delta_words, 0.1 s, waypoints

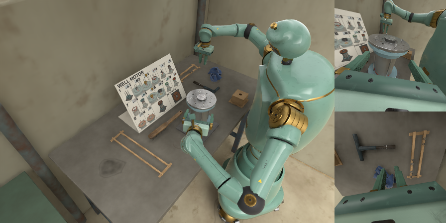R 227 793 1267, 0 100 0, -85 0 53, 24. L 146 752 737, 27 14 95, 96 0 -27, 108. Base. Camera 952, -1 70 71, 100 1 0

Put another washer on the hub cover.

R left 35 down 73 away 82 cw 7 L left 1 tipaway 0 B500500500
